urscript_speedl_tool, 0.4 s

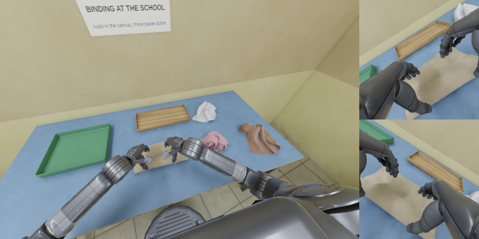R -50 596 323, -23 97 -4, -41 -6 91, 82, tips 15 -2 124, 21 95 126, 4 95 126, -13 96 122, -27 94 107. L -169 597 289, 22 97 10, 14 7 -99, 81, tips 15 2 125, 21 -95 125, 4 -95 125, -13 -95 122, -27 -96 106. Base. Camera 663, 0 73 69, 100 0 0

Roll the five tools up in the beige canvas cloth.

speedl(in_tool([-0.008, -0.016, 0.050, 0.00, 0.00, 0.00]), a=5) # right
rq_move(38) # right
set_thumb([0.000, 0.000, 0.000]) # right
set_index([0.000, 0.000, 0.000]) # right
set_middle([0.000, 0.000, 0.000]) # right
set_ring([0.000, 0.000, 0.000]) # right
set_little([0.000, 0.000, 0.000]) # right
speedl(in_tool([-0.012, 0.016, 0.048, 0.00, 0.00, 0.00]), a=5) # left
rq_move(39) # left
set_thumb([0.000, 0.000, 0.000]) # left
set_index([0.000, 0.000, 0.000]) # left
set_middle([0.000, 0.000, 0.000]) # left
set_ring([0.000, 0.000, 0.000]) # left
set_little([0.000, 0.000, 0.000]) # left
set_base([0.000, 0.000, 0.000])
